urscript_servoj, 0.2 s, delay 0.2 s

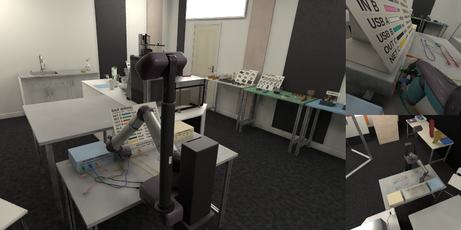R joints 2 62 25 84 92 -67 -10, 659 -4 38, 45 -10 -89, -3 -100 9, 4, tips 14 34 106, 18 59 110, 7 45 63, -10 43 56, -22 42 51. Torso joints 704. Base. Camera -661 619 901, 73 -59 -34, -62 -79 4
servoj([0.0427, 1.0761, 0.4432, 1.4642, 1.6059, -1.1653, -0.1680])
rq_move(245)
set_thumb([0.014, 0.034, 0.106])
set_index([0.018, 0.059, 0.110])
set_middle([0.007, 0.045, 0.063])
set_ring([-0.010, 0.043, 0.056])
set_little([-0.022, 0.042, 0.051])
set_torso([0.704])
set_base([0.000, 0.000, 0.0000])

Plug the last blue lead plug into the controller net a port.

servoj([0.0290, 1.1065, 0.4458, 1.3887, 1.6383, -1.2012, -0.1889])
rq_move(255)
set_thumb([0.020, 0.058, 0.091])
set_index([0.024, 0.035, 0.091])
set_ring([-0.010, 0.043, 0.055])
set_little([-0.021, 0.042, 0.051])
set_base([0.000, 0.000, 0.0003])
